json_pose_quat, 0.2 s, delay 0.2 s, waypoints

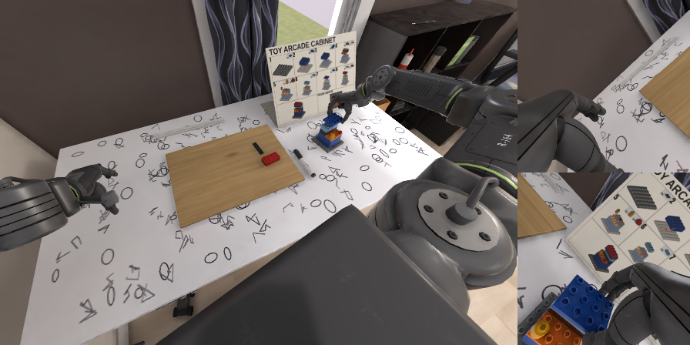R 442 -605 820, -1 4 -100, 100 6 -1, 42, tips 11 12 104, 20 66 105, 5 66 105, -8 36 47, -18 35 43. L 478 121 904, 17 -3 -99, -97 17 -17, 81, tips 12 8 104, 20 -86 105, 5 -87 105, -9 -34 55, -18 -33 50. Base. Head -33 55. Camera 113 -41 1285, 48 -32 -82, -55 -84 0
{"right": {"position": [0.442, -0.605, 0.820], "rotation": [0.019, -0.684, -0.729, -0.011], "gripper": 0.042, "thumb": [0.011, 0.012, 0.104], "index": [0.020, 0.066, 0.105], "middle": [0.005, 0.066, 0.105], "ring": [-0.008, 0.036, 0.047], "little": [-0.018, 0.035, 0.043]}, "left": {"position": [0.478, 0.121, 0.904], "rotation": [0.055, -0.642, 0.762, -0.067], "gripper": 0.081, "thumb": [0.012, 0.008, 0.104], "index": [0.020, -0.086, 0.105], "middle": [0.005, -0.087, 0.105], "ring": [-0.009, -0.034, 0.055], "little": [-0.018, -0.033, 0.050]}, "base": [0.000, 0.000, 0.000], "head": [-0.578, 0.953]}

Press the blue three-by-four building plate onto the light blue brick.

{"right": {"position": [0.440, -0.609, 0.808], "rotation": [0.018, -0.684, -0.729, -0.009], "gripper": 0.028, "thumb": [0.014, 0.035, 0.099], "index": [0.019, 0.055, 0.104], "middle": [0.005, 0.054, 0.102], "ring": [-0.008, 0.035, 0.047]}, "left": {"position": [0.478, 0.122, 0.904], "rotation": [0.055, -0.645, 0.760, -0.063], "thumb": [0.013, 0.008, 0.104], "little": [-0.018, -0.033, 0.049]}, "base": [0.001, 0.000, 0.000]}
